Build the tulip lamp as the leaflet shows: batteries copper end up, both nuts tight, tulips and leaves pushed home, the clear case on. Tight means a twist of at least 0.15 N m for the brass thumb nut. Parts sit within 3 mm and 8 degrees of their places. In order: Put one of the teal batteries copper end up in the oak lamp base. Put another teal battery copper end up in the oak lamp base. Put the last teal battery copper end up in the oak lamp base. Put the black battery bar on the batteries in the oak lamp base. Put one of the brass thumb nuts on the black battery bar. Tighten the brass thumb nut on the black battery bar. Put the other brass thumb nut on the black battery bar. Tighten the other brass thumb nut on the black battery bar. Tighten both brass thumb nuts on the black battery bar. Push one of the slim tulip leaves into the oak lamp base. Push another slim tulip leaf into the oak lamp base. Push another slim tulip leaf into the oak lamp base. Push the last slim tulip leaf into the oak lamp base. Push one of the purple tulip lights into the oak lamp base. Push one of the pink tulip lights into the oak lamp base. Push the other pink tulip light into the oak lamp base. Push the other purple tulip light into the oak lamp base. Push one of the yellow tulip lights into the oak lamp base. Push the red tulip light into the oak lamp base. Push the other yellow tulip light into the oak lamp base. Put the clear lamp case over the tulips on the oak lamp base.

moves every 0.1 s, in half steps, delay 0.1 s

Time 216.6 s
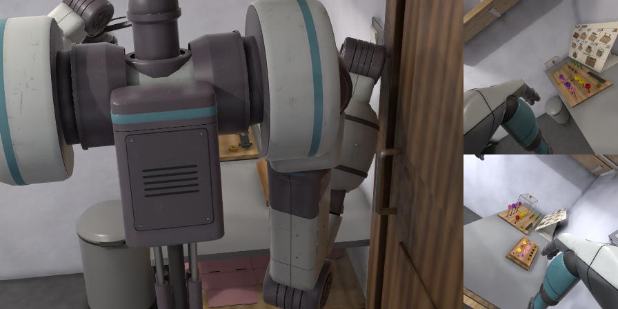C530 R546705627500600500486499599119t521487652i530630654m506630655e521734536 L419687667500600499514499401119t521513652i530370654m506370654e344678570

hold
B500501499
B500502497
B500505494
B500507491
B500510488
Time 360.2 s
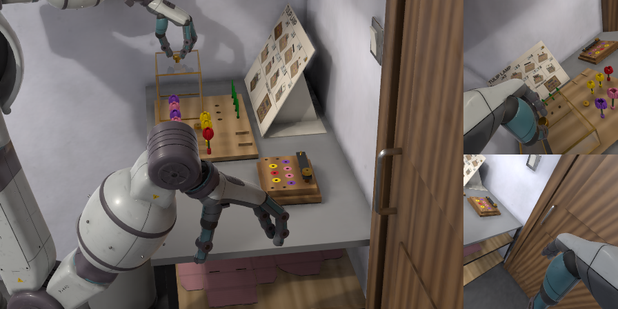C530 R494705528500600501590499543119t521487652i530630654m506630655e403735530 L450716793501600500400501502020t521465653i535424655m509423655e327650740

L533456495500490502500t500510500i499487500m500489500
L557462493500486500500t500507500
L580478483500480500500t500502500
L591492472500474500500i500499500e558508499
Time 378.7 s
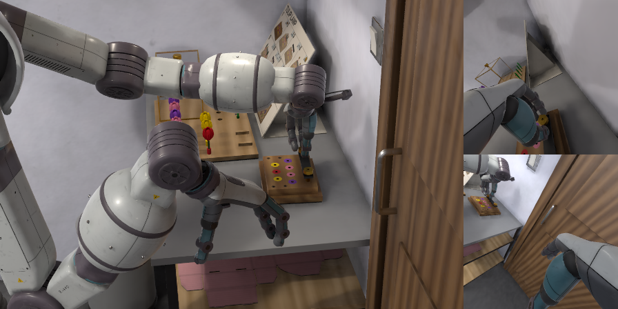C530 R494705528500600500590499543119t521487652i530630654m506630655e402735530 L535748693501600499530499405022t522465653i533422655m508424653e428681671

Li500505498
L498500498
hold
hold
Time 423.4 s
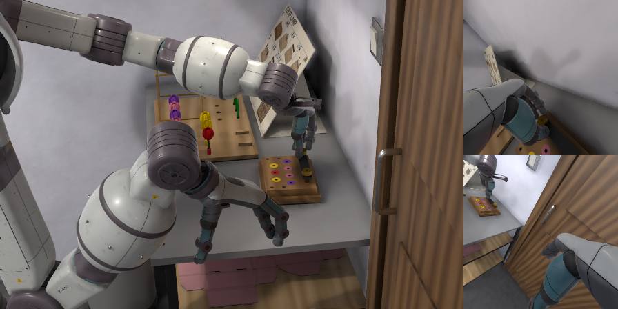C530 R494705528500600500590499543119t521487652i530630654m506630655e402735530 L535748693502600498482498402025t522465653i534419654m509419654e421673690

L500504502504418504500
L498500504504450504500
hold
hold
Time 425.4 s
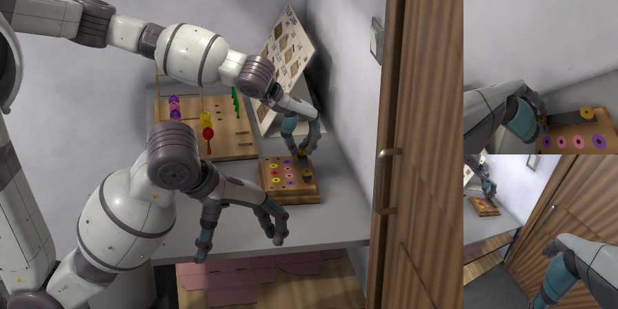C530 R494705528500600501590499543119t521487652i530630654m506630655e403735530 L534749693500600501404500471012t522457652i535422654m508428653e402662716

L502498500496562500500t502481493i496515495m500509496
L502498500498556500500t502481494i497514496
L502498502498552500500t502482494m500508497
L502498502498550500500i498513496
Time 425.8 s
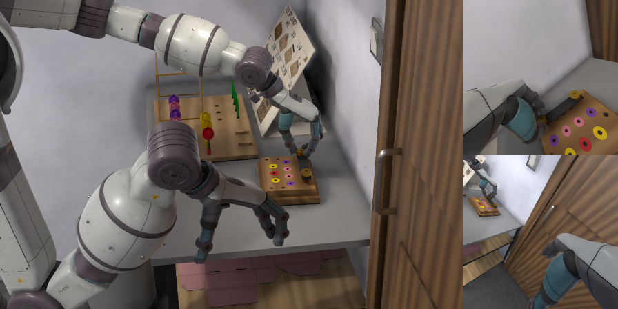C530 R494705528500600501590499543119t521487652i530630654m506630655e403735530 L534749693500600501401500515012t522458652i534423655m509428653e403659717

L502500502498550500500t502483494m500507497
L500500502500552500500t502484495
L502500502500558500500i497512496m500506497
L502500502500562500500t502485495
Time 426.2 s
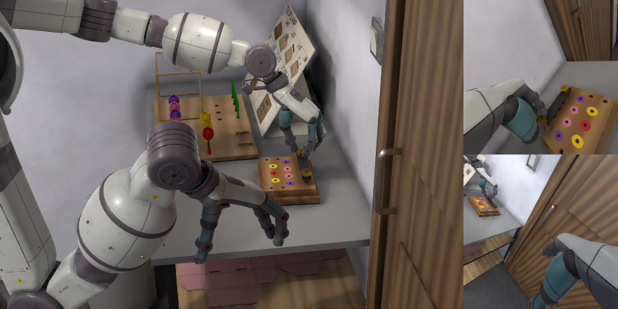C530 R494705528500600501590499543119t521487652i530630654m506630655e403735530 L535749693500600500413500550012t522458652i535423655m509428654e407663711

L502500502502564500500
L502500500502564500500
L502500500502562502500
L502500498502552502500t501483495i498513496
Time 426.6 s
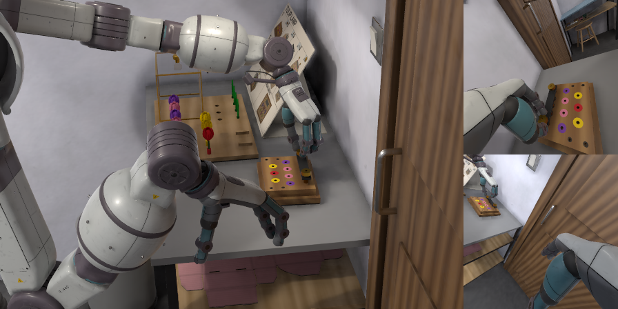C530 R494705528500600500590499543119t521487652i530630654m506630655e403735530 L535749693501600499445501583013t522459652i534423655m509428653e420664698

L502500498502530502500t501481494i498514495m500507497
hold
hold
hold
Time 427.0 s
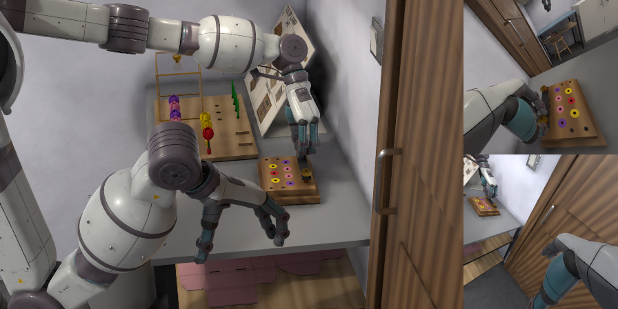C530 R494705528500600500590499543119t521487652i530630654m506630655e403735530 L535749693500600499461501592012t522459653i535424654m509429653e428662690

L498498500502496500500t502487497i498508498m500504499
L498496500502494500500t500497500i499502500m500501500
L498496502500488500500t500501500i500499500m500499500
L498496502500478500500
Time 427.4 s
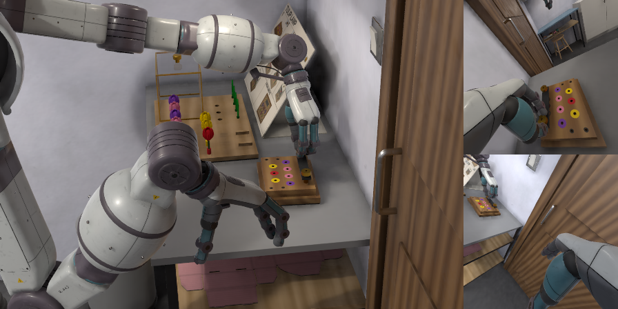C530 R494705528500600501590499543119t521487652i530630654m506630655e403735530 L535748692500600500459500591014t521460653i535424655m509428654e425663694

L498494504500456500500t500500499i500499499m500499499
L496494504500436500500t500501499e416506583
L496496504498430498500t500503500i500497500m500497500
L496496500498432496500t500502500
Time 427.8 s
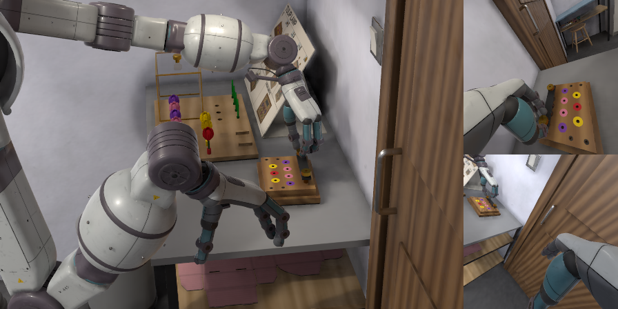C530 R494705528500600501590499543119t521487652i530630654m506630655e403735530 L535747693499600501430498571018t521461652i535421654m509426654e411663707

L496502498498436498500i500498500m500498500
L498502496498440498500e464478541
L500500498498444498500i500501500e473482530
L498500500500446498500
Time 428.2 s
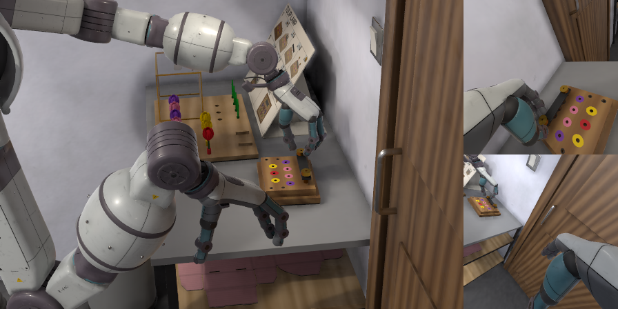C530 R494705528500600501590499543119t521487652i530630654m506630655e403735530 L535747693499600500406499533021t521463653i535419654m509424653e403660716

L496500498500448498500t500501500i499501500m500497500
L498498498500446498500i499500500
L498500498500442500500m500497501
L498502496500436500500t500501501
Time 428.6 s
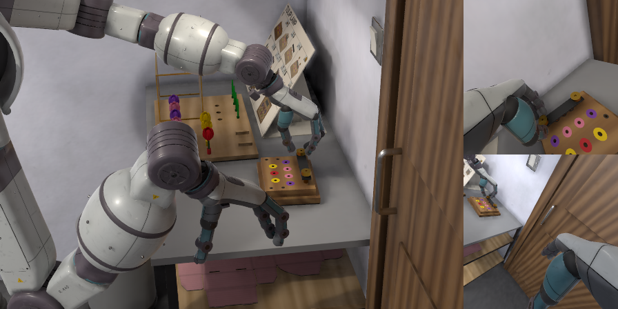C530 R493705528500600501590499543119t521487652i530630654m506630655e403735530 L534747693500600499400500495023t521463653i534420655m509421653e401661717

L500500496502432500500
L500500498502422500500e523528466
L502500498502406500500
L504502496502394500500e563528429
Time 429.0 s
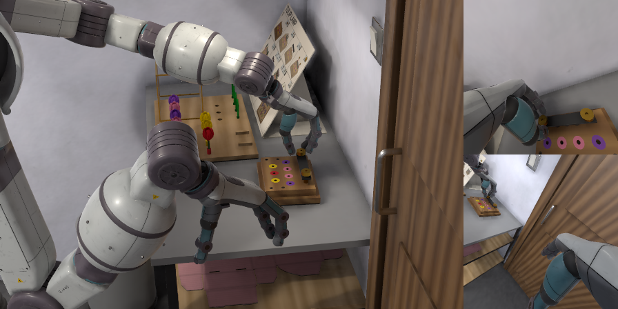C530 R494705528500600501590499543119t521487652i530630654m506630655e402735530 L534747692500600498417499445024t521464653i534420655m509420654e405667711

L505506494504388502500
L506504497504386504500m500499500
L506504499502386504500e595512382
L504506500504394504500
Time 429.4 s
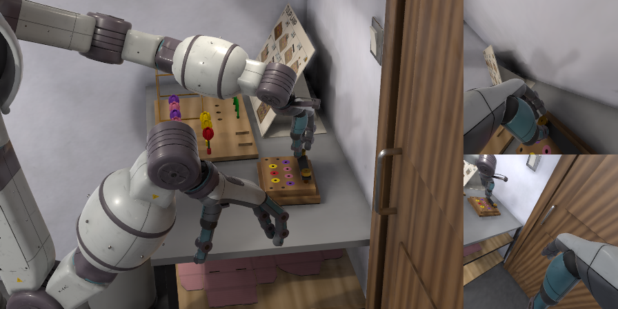C530 R494705528500600500590499543119t521487652i530630654m506630655e402735530 L535748692501600498482498402024t521464653i534420655m509420654e421672691

L502502504504404504500
L500500502504430504500
L498500502504466504500
L496502500502490502500
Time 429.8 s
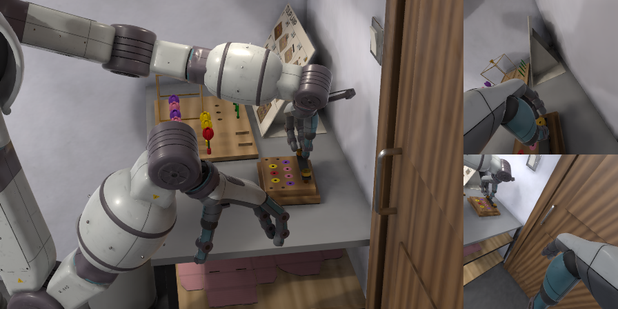C530 R494705527500600500590499543119t521487652i530630654m506630655e403735530 L535748693501600499541499409025t521465654i534420655m509419654e434670673

hold
hold
L498500496502504502500t500498500i500503500m500503500
L497500492500506502500i500505500m500505500
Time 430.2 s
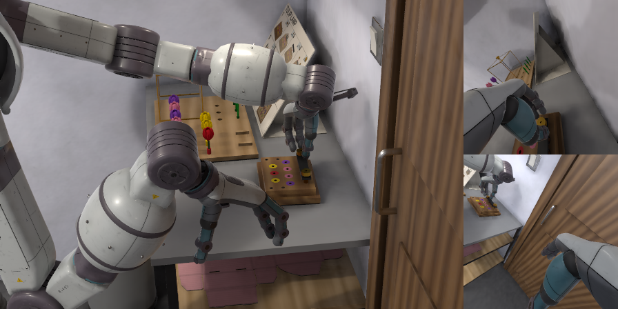C530 R493705528500600501590499543119t521487652i530630654m506630655e402735530 L535748693500600500542499409026t521465654i534420655m509419654e434670673

L497500494500508500500m500505500
L498500498500512500500i500505500m500505500
L500500500500528500500t501490498i499504499m500503499e478504538
L500500496500548500500t502477493i498509497m499508496
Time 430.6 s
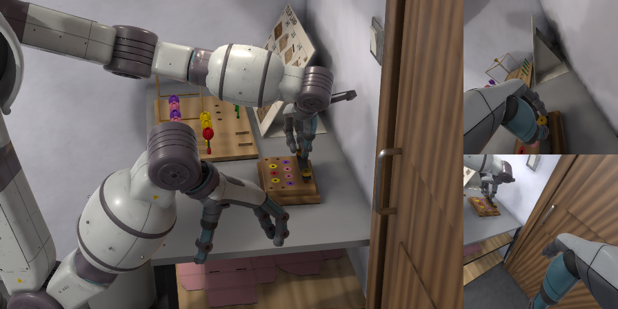C530 R494705528500600501590499543119t521487652i530630654m506630655e403735530 L534748692500600500534500406019t521463654i534424655m509424655e431671677

L498500496500578500500t503468488i497514494m499512493
L496500496498604500500t502473490i498513495m499511494e415500617
L494500497498616498500t502476492i498515495m500512495
L494498499496620498500e408478612
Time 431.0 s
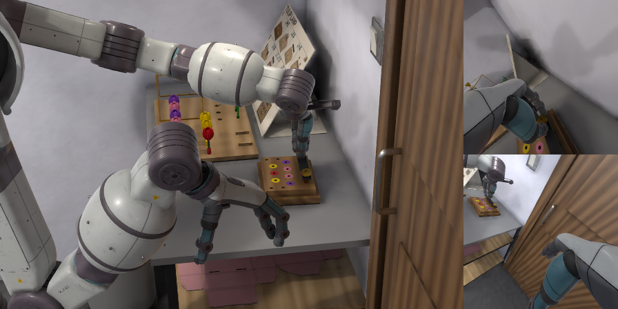C530 R494705528500600501590499543119t521487652i530630654m506630655e403735530 L534748691499600501474501403013t521458652i534423655m508425653e416671698

L494500501496616500500
L496500502496610500500t503480493m499511496e433466578
L498500502496596498500t503481494i497513496m499510496e456456560
L498500502496580498500t503483494
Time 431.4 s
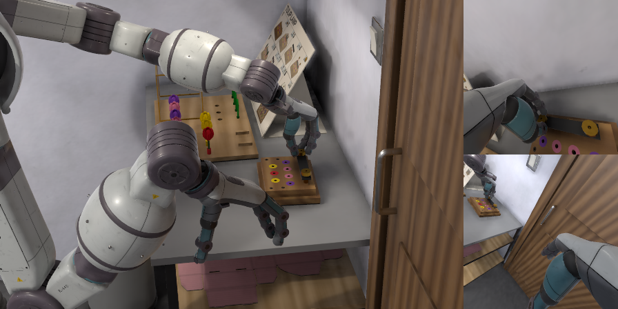C530 R494705528500600501590499543119t521487652i530630654m506630655e402735530 L534749692499600501412500452013t521457652i535423655m509425654e403664714

L500500502496570500500t503484495m500509496
L502500502496564500500t503485495e499472516
L502500502496556500500
L502500502498552500500i497512496m500508497
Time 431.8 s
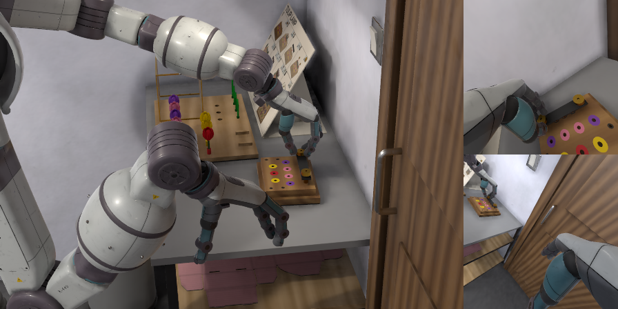C530 R494705528500600501590499543119t521487652i530630654m506630655e402735530 L534749692500600501400500501013t521458653i535424655m508425654e402658717

L502500502498550500500t503485495
L502500502498550500500
L502500502500550500500
L502500502500552500500
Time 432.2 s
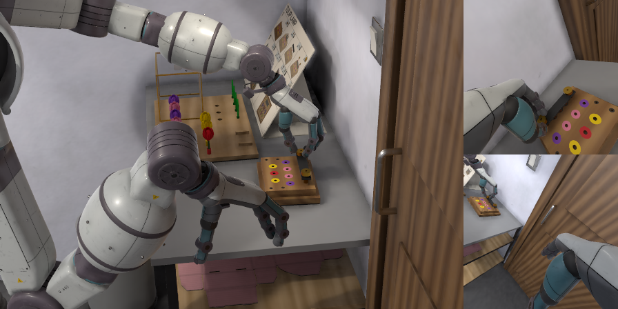C530 R494705528500600501590499543119t521487652i530630654m506630655e403735530 L534749693500600500407500537013t521458653i534424655m508426654e404660715

L502498502500558500500t503483495
L504498504500560500500e543532444
L504500504500560500500
L502500500502560502500
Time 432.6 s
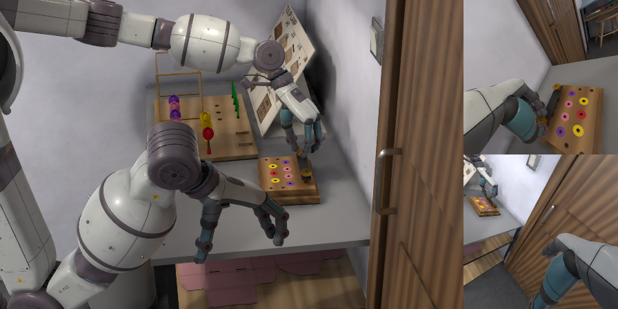C530 R494705528500600500590499543119t521487652i530630654m506630655e403735530 L535749693501600499430501571013t521459653i534424655m508426654e413666705

L504500500502562502500
L504500498502548502500
L502500498502524500500
Lt502484495m500505498
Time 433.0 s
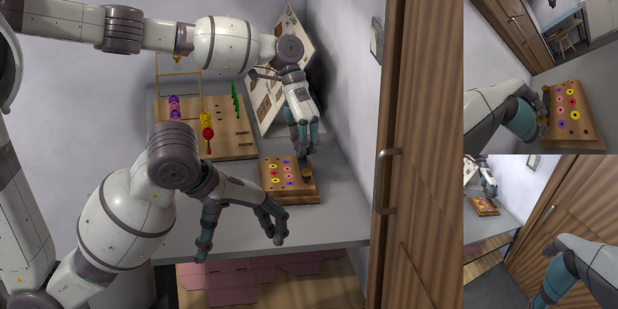C530 R494705528500600500590499543119t521487652i530630654m506630655e402735530 L535748693501600499461502592013t522459653i534424655m508427654e426663691

hold
hold
L500498500502496502500t501492498i499506498m500503499
L500498500502494502500t501500500i500501500m500501500
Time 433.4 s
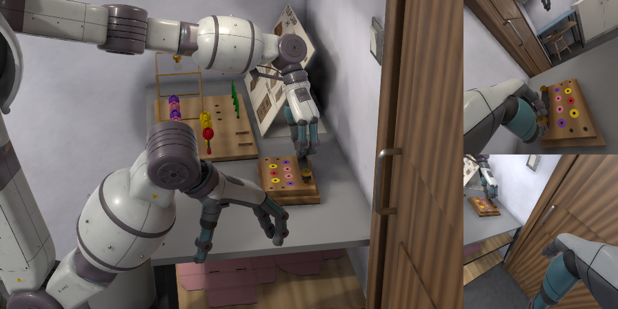C530 R493705528500600501590499543119t521487652i530630654m506630655e402735530 L535748692500600499461501592013t521459653i534424655m508426654e426662691

L500496500500488500500t500501500i500499500m500499500
L498494502500478500500
L498496504500456500500t500500499i500498500
L498496504500436498500t500501500m500499500
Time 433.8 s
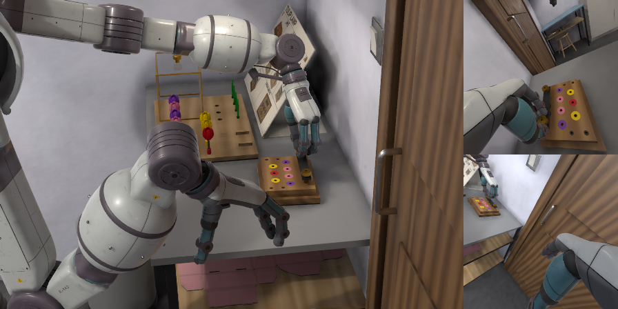C530 R494705528500600501590499543119t521487652i530630654m506630655e402735530 L535748692499600500450499586017t521461653i535422655m508425654e419665699

L496498502498428498500t500504500i500496500m500496500e417506579
L496498498498432498500t500503500
L498498498498438496500i499497499
L498500496498442496500i499500500
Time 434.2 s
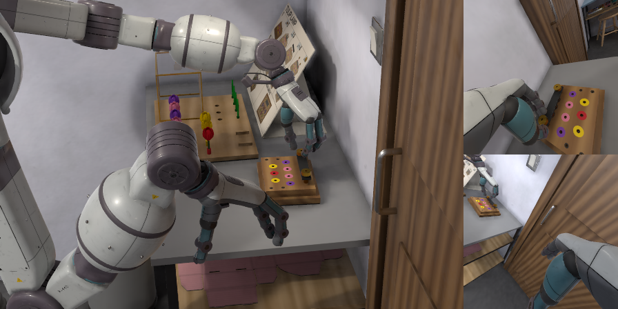C530 R493705528501600501590499543119t521487652i530630654m506630655e402735530 L534747693499600501415499552023t521464653i535419655m508421654e405664712

L498500498498444498500m500499500e467496527
L498498498498444498500t500501500
L496502498500446500500i500501500m500499500
L498500498500444500500
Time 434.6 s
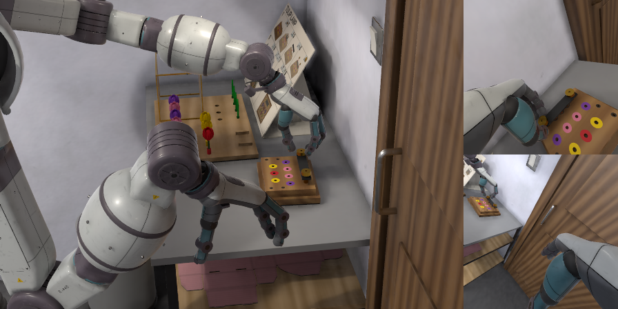C530 R494705528500600501590499543119t521487652i530630654m506630655e403735530 L534748692500600499401500514024t521464653i534419655m508420654e400664716

L498500498500438500500
L498500496502434500500
L500498496502428500500
L500500498502416500500e527528462
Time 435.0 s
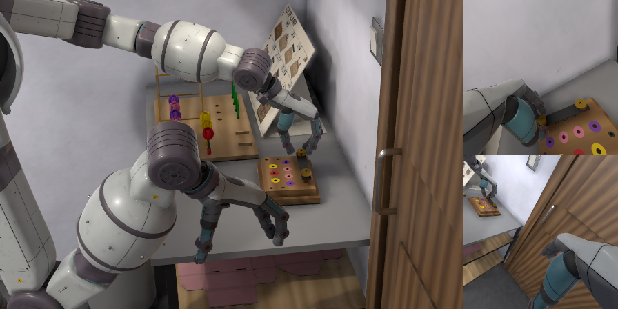C530 R494705528500600501590499543119t521487652i530630654m506630655e403735530 L534747692500600499405499469025t521465653i534419655m508420654e400668713

L502502496502404500500
L504504496504394502500e565528426
L504506496504390502500
L504506496504390502500e588514395
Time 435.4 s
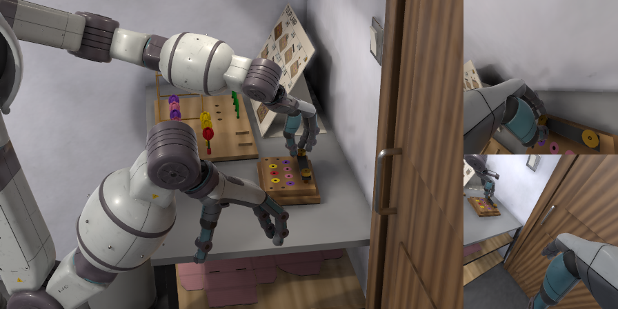C530 R493705528500600500590499543119t521487652i530630654m506630655e403735530 L534748691501600498448499415025t521465653i534419655m508420654e411675700

L504504498504392504500
L502502502504402504500
L498504502502416504500
L498502500502450504500
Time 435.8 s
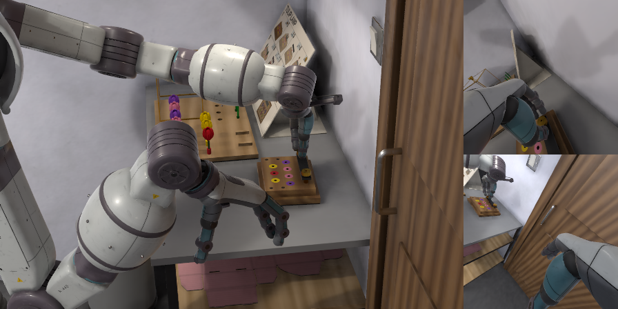C530 R494705527500600500590500543119t521487652i530630654m506630655e402735530 L535748692502600499518498402025t521465653i534419655m508420654e427675679

hold
hold
L498502500502498502500
hold
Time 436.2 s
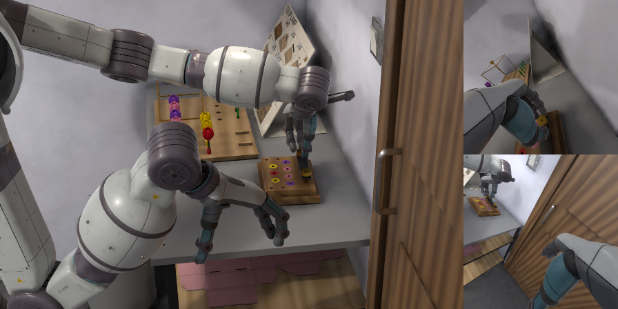C530 R493705528500600500590499543119t521487652i530630654m506630655e402735530 L534748692500600499533499405025t521465653i534419655m508420654e430673675

hold
L500500502500504500500t500499501i500503500m501501501
L500500504500506500500t500496501i500506500m501504501
L498500504500508500500t500496500m500505500
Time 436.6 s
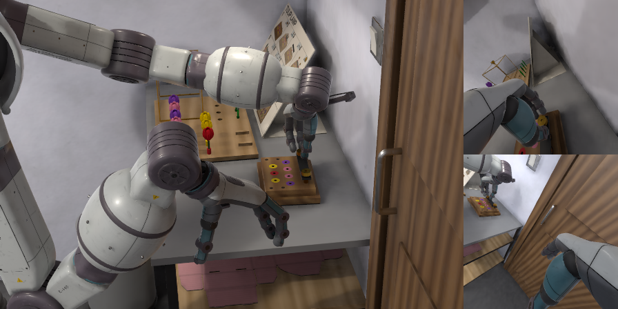C530 R494705527500600501590499543119t521487652i530630654m506630655e402735530 L535748692500600500532500405024t521465653i534421655m509420655e430673675

L500500500500512500500t500499500i500505500m500506500
L500500500500528500500t501492498i499503499m500503499e476504538
L500500498500548500500t502483495i499506497m500505497
L498500498500574500500t502476492i498510496m499508495
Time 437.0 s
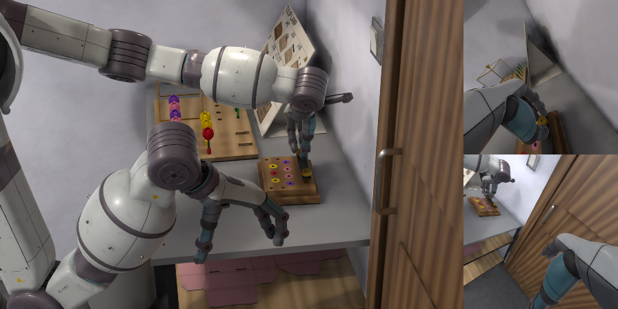C530 R494705527500600501590499543119t521487652i530630654m506630655e402735530 L535748692500600500517500401017t522463654i534425655m509425655e425675682

L496500498498596500500t502478493e420502603
L498500502498598498500t501477492i498513496m499509496
L499498506498584498500t501476491i497514495m500510495
L500498504498550498500t500474491i497515495m500511496
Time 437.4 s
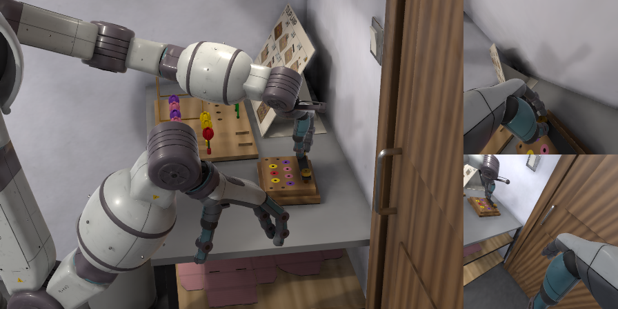C530 R493705528501600501590499543119t521487652i530630654m506630655e402735530 L534749692499600501455500411013t523459652i534425654m508427653e411674700

L500498504498520498500t500475491
Lm499510496
Lt499477492i498514495m499509496
Lt499475491i498515495m499510495
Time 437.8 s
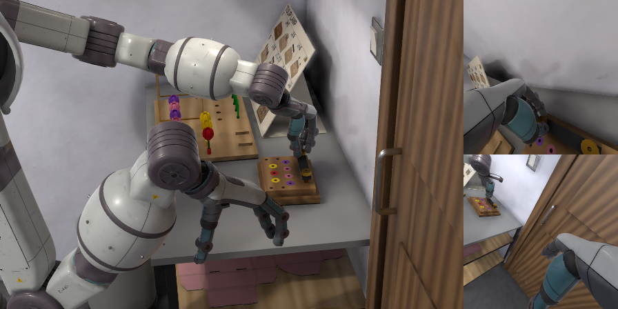C530 R494705528500600501590499543119t521487652i530630654m506630655e402735530 L534749692500600500442500419012t523459653i533425654m508427654e409674703

L500500502500506500500t500471489i498517494m500512494
L500500500500514500500t500470488i497517494e495490514
L500500500500522500500t500469488i497517494m500513494
L500500502500528500500
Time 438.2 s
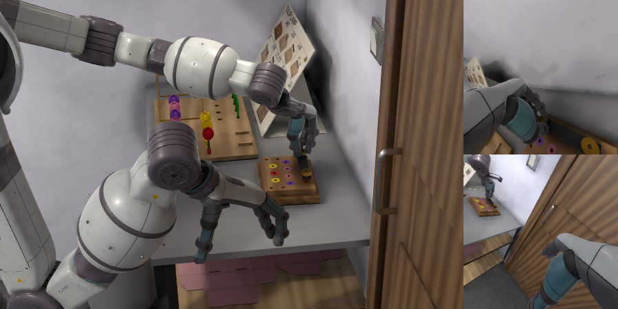C530 R494705528500600501590499543119t521487652i530630654m506630655e402735530 L534749692500600500437500423012t523459653i534426654m509427653e407673705

L500498502500532500500
L500500500498532500500
L502500500498532500500
L502500500500532498500
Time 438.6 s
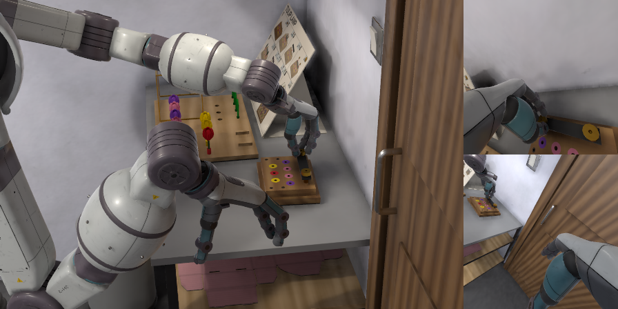C530 R494705528500600501590499543119t521487652i530630654m506630655e402735530 L534749692500600500421500438011t523458653i535426654m509427653e404671709

L500500500500532498500t499471488i496515494m499512494
L500500500500532500500e488484519
L502500500500532500500
L502500502498532500500
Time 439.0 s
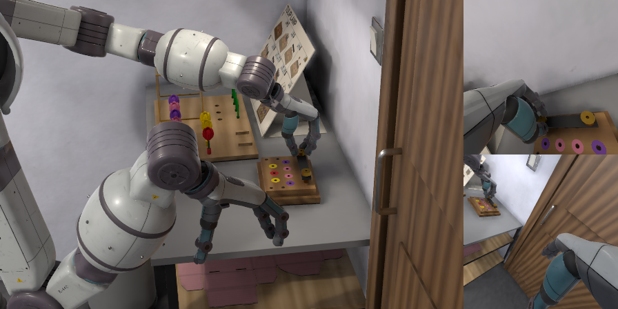C530 R494705528500600501590499543119t521487652i530630654m506630655e403735530 L534749692500600501409500458011t522458653i534427654m508427654e401669712

L500500502498532500500
L502500502500532498500
L502500502500532498500t500470488i497516494m500513494
L502498502498532500500
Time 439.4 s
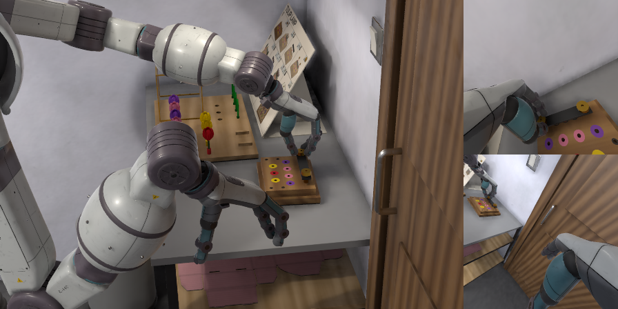C530 R494705528500600501590499543119t521487652i530630654m506630655e403735530 L534749692500600501402500480011t522459653i534427654m508427653e400667715

L502500502498532500500
L502500500500532500500
L502500500500528500500
L502500500500524500500e508488501
